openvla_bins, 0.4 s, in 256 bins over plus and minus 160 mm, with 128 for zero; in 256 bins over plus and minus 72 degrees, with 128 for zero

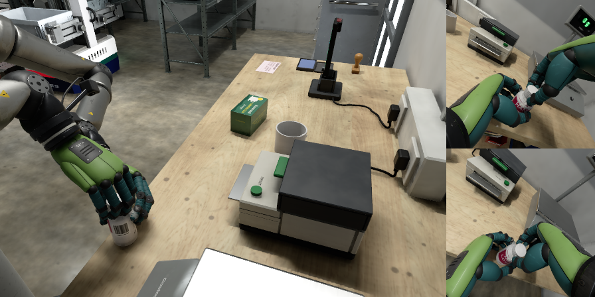R -192 95 550, 1 81 59, 90 24 -35, 25, tips 15 26 125, 21 67 125, 4 66 125, -12 60 121, -28 63 109. L -191 127 575, 10 85 -52, -100 7 -7, 40, tips 16 -18 125, 21 -72 126, 4 -74 126, -13 -72 122, -28 -67 109. Camera 502, -1 -81 -59

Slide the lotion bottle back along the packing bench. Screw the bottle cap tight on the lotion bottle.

126 129 126 128 128 128 22 130 142 123 128 122 126 128 125 127 128 129 128 128 129 128 128 128 128 128 128 128 65 129 115 124 127 136 126 128 131 126 129 130 127 128 127 128
